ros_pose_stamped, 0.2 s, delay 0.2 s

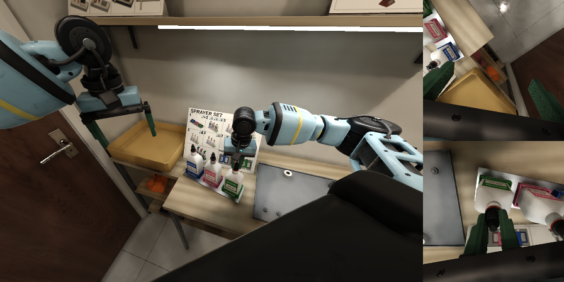R 418 -265 196, 0 0 -100, 46 89 0, 17. L 467 61 405, 0 0 -100, 0 100 0, 110. Base. Camera 109 -32 639, 71 -29 -65, -37 -93 0
right_pose: {position: {x: 0.4183, y: -0.2647, z: 0.1958}, orientation: {x: -0.238, y: -0.971, z: 0.000, w: 0.000}}
right_gripper: {position: 0.0171}
left_pose: {position: {x: 0.4670, y: 0.0611, z: 0.4046}, orientation: {x: -0.001, y: 1.000, z: -0.001, w: 0.001}}
left_gripper: {position: 0.1100}
base: {forward: 0.0000, left: 0.0000, turn_left: 0.000}

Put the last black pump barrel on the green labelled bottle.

right_pose: {position: {x: 0.4183, y: -0.2647, z: 0.1948}, orientation: {x: -0.237, y: -0.971, z: 0.000, w: -0.001}}
right_gripper: {position: 0.0311}
left_pose: {position: {x: 0.4671, y: 0.0608, z: 0.4046}, orientation: {x: -0.001, y: 1.000, z: -0.001, w: 0.001}}
base: {forward: -0.0001, left: -0.0001, turn_left: 0.000}
